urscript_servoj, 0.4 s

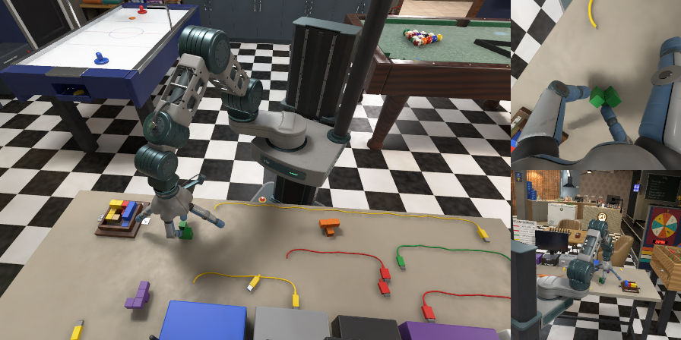R joints 70 -76 34 99 0 48 -22, 526 -109 40, 0 0 -100, 88 47 0, 33, tips 0 -26 157, 124 0 138, 0 26 157, -124 0 138. Torso joints 558. Base. Camera 748 293 695, -59 -37 -72, -54 84 1
servoj([1.2168, -1.3309, 0.5886, 1.7239, -0.0011, 0.8292, -0.3779])
rq_move(203)
set_thumb([0.000, -0.026, 0.157])
set_index([0.124, 0.000, 0.138])
set_middle([0.000, 0.026, 0.157])
set_ring([-0.124, 0.000, 0.138])
set_torso([0.558])
set_base([0.000, 0.000, 0.0000])

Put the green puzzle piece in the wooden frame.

servoj([1.2166, -1.3304, 0.5890, 1.7237, -0.0012, 0.8293, -0.3867])
rq_move(211)
set_thumb([0.000, -0.021, 0.157])
set_index([0.123, 0.000, 0.138])
set_middle([0.000, 0.021, 0.157])
set_ring([-0.123, 0.000, 0.138])
set_base([0.000, 0.000, 0.0001])
